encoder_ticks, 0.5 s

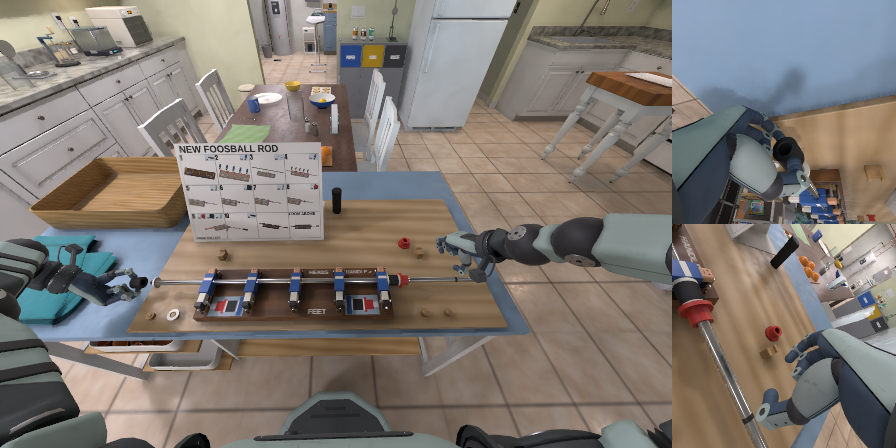R joints 165 42 -6 128 11 0 -53, 441 -290 934, -1 -1 -100, 94 35 -1, 24, tips 14 14 91, 14 65 92, 5 36 62, -8 34 55. L joints 106 57 15 40 42 -95 40, 429 504 878, 39 -90 -21, 47 0 88, 13, tips 15 -21 90, 15 -56 92, 5 -38 53, -9 -36 48. Torso joints 679. Base. Camera 133 -1 1412, 68 -2 -74, -2 -100 0
3925,2530,1985,3506,2178,2048,1449,24,14,14,91,14,65,92,5,36,62,-8,34,55,3257,2702,2215,2504,2527,963,2508,13,15,-21,90,15,-56,92,5,-38,53,-9,-36,48,679,0,0,2048

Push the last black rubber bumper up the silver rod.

3925,2530,1984,3506,2178,2048,1449,24,14,14,91,14,65,91,5,36,62,-8,34,55,3317,2710,2220,2590,2589,1027,2477,10,14,-22,89,15,-51,90,5,-38,54,-9,-36,48,679,0,0,2048
